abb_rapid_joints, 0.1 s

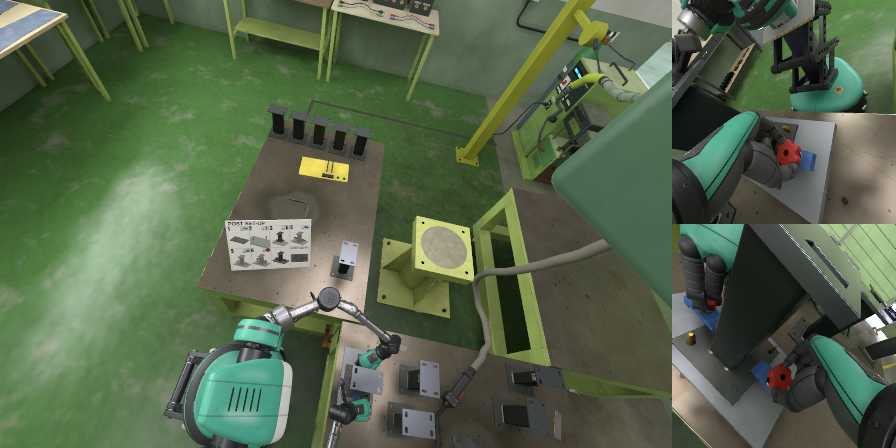R joints 108 26 -88 107 52 -77 70, 568 39 67, 1 0 -100, 97 26 1, 19, tips 14 23 124, 15 68 125, 6 45 63, -10 42 56, -22 42 51. L joints 116 41 -99 69 130 -99 -110, 570 213 69, 0 0 -100, 75 66 0, 19, tips 15 -23 124, 15 -69 125, 7 -45 63, -10 -43 57, -22 -42 51. Torso joints 78. Base. Camera 278 17 1475, 3 54 -84, 98 16 14
T_ROB_R: MoveAbsJ [107.6,26.1,-88.0,107.4,51.5,-76.9,70.2], vmax, fine, tool0;
T_ROB_R: g_MoveTo 18.5;
T_ROB_R: Set_thumb [14.3,23.1,124.1];
T_ROB_R: Set_index [15.0,68.0,124.8];
T_ROB_R: Set_middle [6.3,45.2,62.6];
T_ROB_R: Set_ring [-10.3,42.4,56.0];
T_ROB_R: Set_little [-21.8,41.6,51.2];
T_ROB_L: MoveAbsJ [116.0,41.5,-99.1,68.8,129.7,-99.0,-110.4], vmax, fine, tool0;
T_ROB_L: g_MoveTo 19.4;
T_ROB_L: Set_thumb [15.4,-22.8,124.4];
T_ROB_L: Set_index [15.2,-69.3,125.2];
T_ROB_L: Set_middle [6.7,-45.0,63.4];
T_ROB_L: Set_ring [-10.2,-42.6,56.9];
T_ROB_L: Set_little [-21.9,-41.7,51.3];
Set_torso [77.6];
Set_base [0.0,0.0,0.0];

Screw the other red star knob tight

T_ROB_R: MoveAbsJ [107.7,25.9,-88.0,107.2,51.7,-77.1,70.0], vmax, fine, tool0;
T_ROB_R: g_MoveTo 3.4;
T_ROB_R: Set_thumb [14.7,26.9,123.1];
T_ROB_R: Set_index [15.7,64.0,123.8];
T_ROB_R: Set_middle [6.3,44.4,63.5];
T_ROB_R: Set_ring [-10.6,42.4,55.8];
T_ROB_R: Set_little [-21.4,41.5,51.2];
T_ROB_L: MoveAbsJ [116.1,41.5,-99.2,68.9,129.6,-98.9,-110.1], vmax, fine, tool0;
T_ROB_L: g_MoveTo 4.4;
T_ROB_L: Set_thumb [15.4,-24.8,124.2];
T_ROB_L: Set_index [15.4,-67.2,124.9];
T_ROB_L: Set_middle [6.7,-45.0,63.2];
T_ROB_L: Set_ring [-10.5,-42.9,57.3];
T_ROB_L: Set_little [-21.8,-41.7,52.2];
Set_base [0.0,-0.1,0.0];
